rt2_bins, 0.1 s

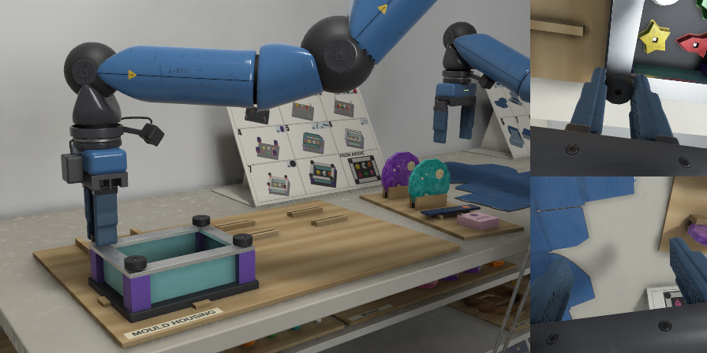R 485 -272 142, 0 0 -100, 0 100 0, 94. L 446 627 88, 0 0 -100, -99 12 0, 26. Base. Camera -318 960 345, 75 -62 -21, -63 -77 1

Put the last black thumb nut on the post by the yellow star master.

0 128 128 128 128 128 128 0 127 128 128 128 128 82 251 128 128 128
